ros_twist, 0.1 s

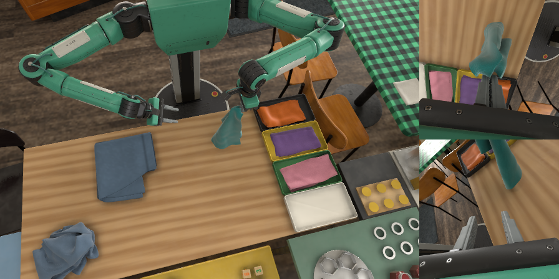R 433 -149 201, 3 80 -60, 90 -28 -33, 42. L 546 107 351, 0 0 -100, -100 1 0, 2. Base. Camera 1044 -190 1293, -39 13 -91, 25 97 3

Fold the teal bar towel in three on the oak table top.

right_twist: {linear: {x: 0.050, y: -0.015, z: -0.025}, angular: {x: 0.45, y: -0.28, z: 0.13}}
right_gripper: {position: 0.042}
left_twist: {linear: {x: -0.020, y: -0.003, z: 0.029}, angular: {x: 0.00, y: 0.00, z: 0.00}}
left_gripper: {position: 0.003}
cmd_vel: {linear: {x: 0.000, y: 0.000}, angular: {z: 0.00}}
